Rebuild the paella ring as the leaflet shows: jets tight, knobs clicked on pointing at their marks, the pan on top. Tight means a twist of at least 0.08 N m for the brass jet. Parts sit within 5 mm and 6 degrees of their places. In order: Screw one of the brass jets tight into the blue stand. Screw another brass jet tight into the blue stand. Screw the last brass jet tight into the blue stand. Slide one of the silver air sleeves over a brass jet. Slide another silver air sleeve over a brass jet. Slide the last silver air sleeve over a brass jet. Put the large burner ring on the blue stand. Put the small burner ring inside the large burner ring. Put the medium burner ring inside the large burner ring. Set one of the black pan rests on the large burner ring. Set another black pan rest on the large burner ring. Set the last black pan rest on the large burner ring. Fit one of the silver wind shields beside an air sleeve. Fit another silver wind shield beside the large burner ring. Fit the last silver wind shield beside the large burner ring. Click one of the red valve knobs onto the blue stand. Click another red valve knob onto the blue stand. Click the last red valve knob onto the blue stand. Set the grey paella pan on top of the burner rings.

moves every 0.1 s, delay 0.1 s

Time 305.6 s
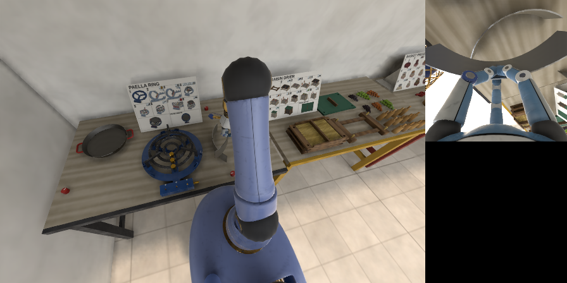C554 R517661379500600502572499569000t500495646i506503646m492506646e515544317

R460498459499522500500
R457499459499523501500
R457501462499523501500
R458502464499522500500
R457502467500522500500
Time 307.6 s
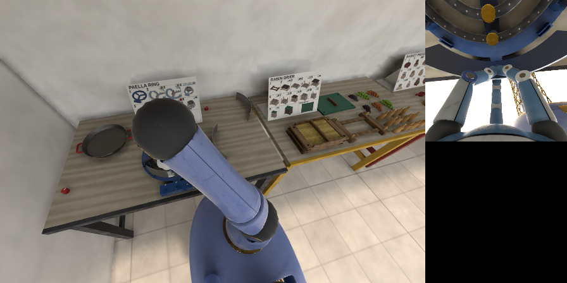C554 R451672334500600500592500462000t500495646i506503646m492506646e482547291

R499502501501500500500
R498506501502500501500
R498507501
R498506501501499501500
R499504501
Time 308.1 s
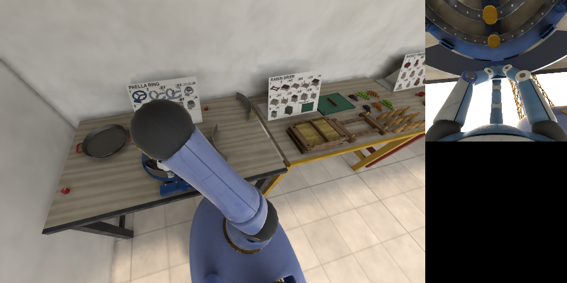C554 R450675335499600502593501462000t500495646i506503646m492506646e480548292

R500501500501500500500
hold
hold
hold
R500502500
R500504500501499500500
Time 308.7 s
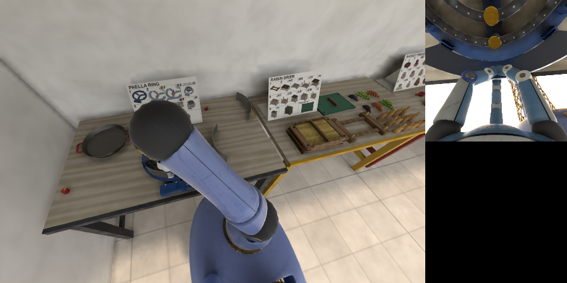C554 R450675335499600503593502463000t500495646i506503646m492506646e480548292

R500505500
R500504500
R500504500
R500505500
R500505500
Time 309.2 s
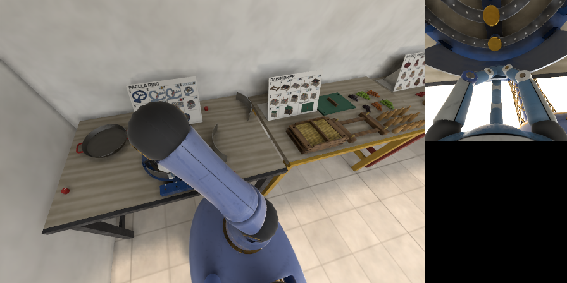C554 R450678335499600503593502463000t500495646i506503646m492506646e478550292

R500505500
R500505500
R500504500
hold
R500499500
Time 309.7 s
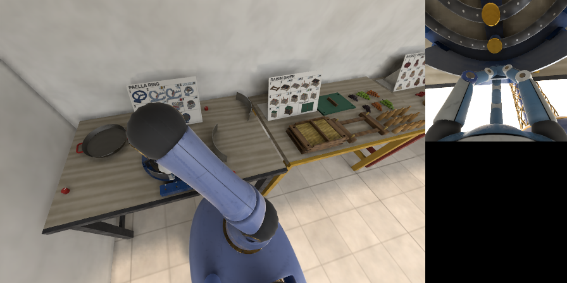C554 R450681335499600503593502463000t500495646i506503646m492506646e477551294

hold
R500500500
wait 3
Rt500520487i477487481m525485481
Rt500508496i490494494m510494494
Rt500499500i501500500m499500500
Rt500499500i501501500m499500500
Rt500498500i501501500m499500500
Ri501501499m499501499
Rt500494499i503502499m497502499
Rt500487499i510506500m490505499
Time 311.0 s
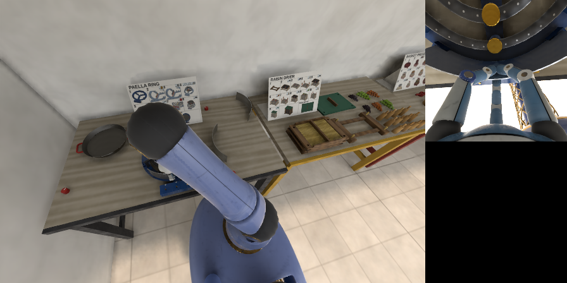C554 R450681335499600503593502463005t500492647i509505646m489508647e477551294

Rt500486500i511507501
Rt500492500i507505501m494502500
Ri503502501m499500501
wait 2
Rt500500501
hold
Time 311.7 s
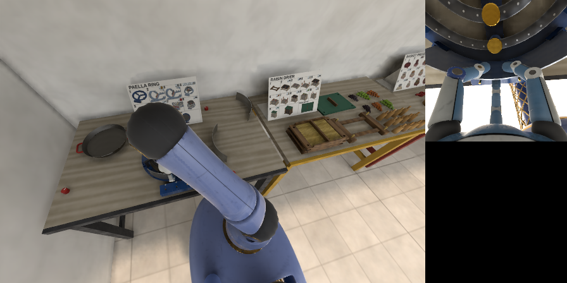C554 R450681335499600503593502463027t500479647i519511647m481511647e477551294

R500499500
R500495500
R501489500500498500500
R503484503500492500500
R505481507500484500500t500498500i501501500m499501500
R509482511500473500500t500494500i505503500m495503500
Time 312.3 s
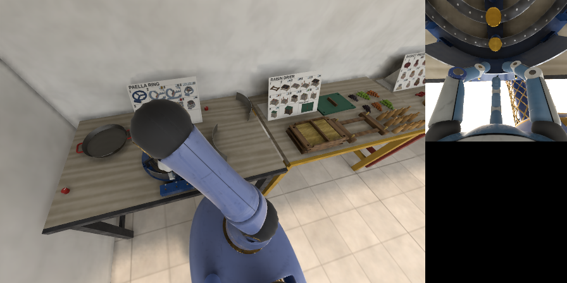C554 R451675336498600503596503472027t500479647i519511647m481511647e480549293

R512486514500465500500
R513489515499461500500
R514491516500459499500
R514492518500459500500
R514493518500459500500
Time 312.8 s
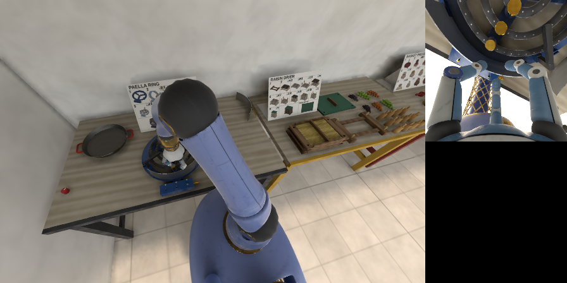C554 R457669343497600502591502541038t500473647i523514647m477514647e490544299

R514495518500459499500
R514496517500459499500
R514498517500458500500
R515499518500458500500
R515501518500459500500
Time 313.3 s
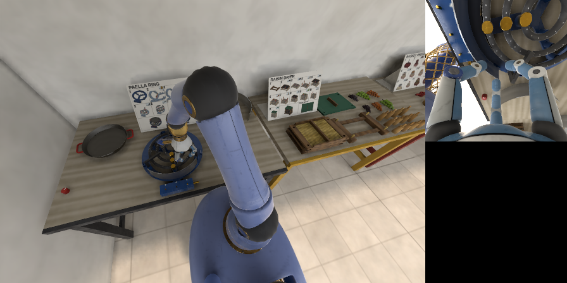C554 R465666354497600499526501596038t500473647i524514647m477514647e500544310

R515502517500459500500
R515503517500459500500
R515503516501459500500
R515503516501459500500
R514503516501459500500
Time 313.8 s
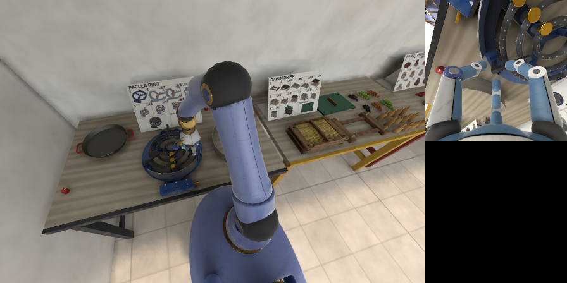C554 R473668361498600498457501590038t500473647i524514647m477514647e506546317

R514503517500458500500
R515503518500459500500
R515503518501459500500
R515503517501458500500
R514503517501458500500
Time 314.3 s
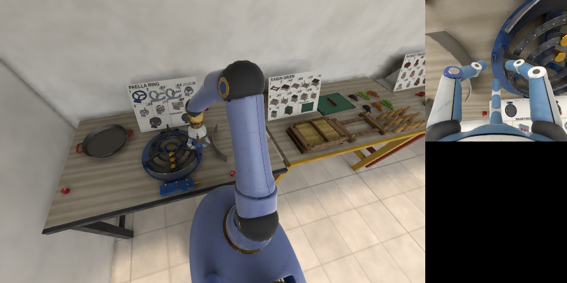C554 R482669371500600498405500532038t500473647i524514647m477514647e515550325

R514503517501459500500
R515503517501459500500
R515503518500458500500
R515503518500459501500
R515503518500459501500
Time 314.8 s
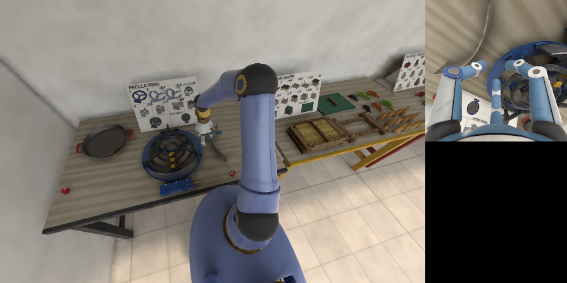C554 R491671381500600499411500454038t500473647i524514647m477514647e525555332

R515505517501461500500
R514507516501465500500
R511510513500471501500
R509512510500478501500
R506511506501486500500
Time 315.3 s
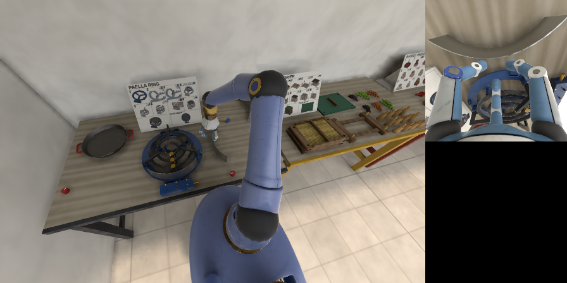C554 R498675390500600499458499409038t500473647i524514647m477514647e535562338

R502508502501492500500
R501504501
R500501500500499500500
hold
hold
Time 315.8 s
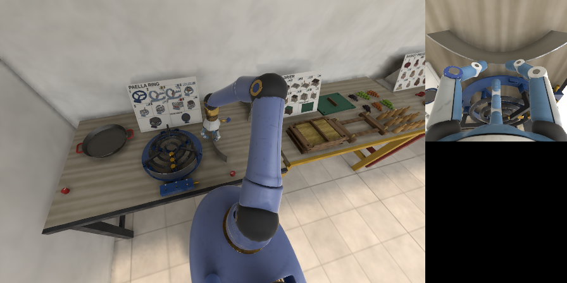C554 R499678391500600499469499405038t500473647i524514647m477514647e537565340

R503503497
R505508494
R505514494
R504519496
R502516498
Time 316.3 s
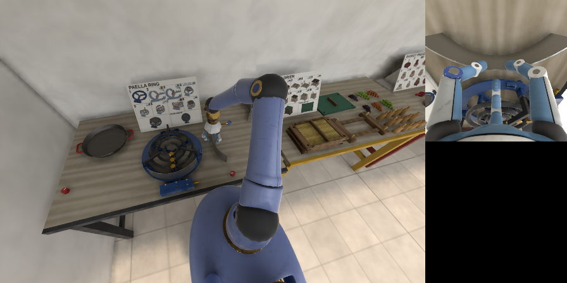C554 R501683389500600499469499405038t500473647i524514647m477514647e538566341

R501511499
R500506499
hold
hold
Rt500504500i497498500m503498500
Rt500506500i495497500m505497500
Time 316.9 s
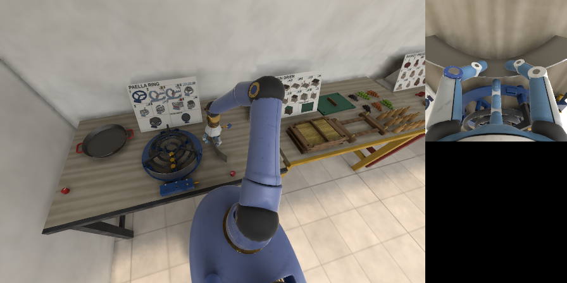C554 R501687389500600499468499405038t500473647i524514647m477514647e537569342

Rt500506500
Rt500506500i495497500m505497500
Rt500506500i495497500m505497500
Rt500506500i495497500m505497500
Rt500506500i495497500m505497500
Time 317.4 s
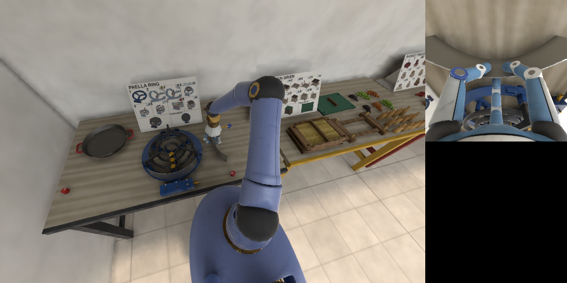C554 R501687389500600499469499405021t500483647i516510647m484510647e537569342

Rt500506500i495497500m505497500
Rt500506499i495497499m505497499
Rt500506499i494497499m505497499
Rt500506500i495497500m505497500
Rt500505500i495497500m500499500
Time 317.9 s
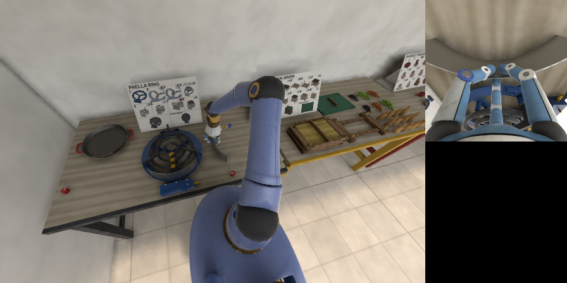C554 R501687389500600499468499405006t500490647i510506647m490506647e537569342

Rt500504500i495497500
Rt500506497i493496496m508495496
Rt500515491i482490487m521488487
R500499500500501499500t500523484i473484476m530482477
R500494501t500524482i471483473m532481473
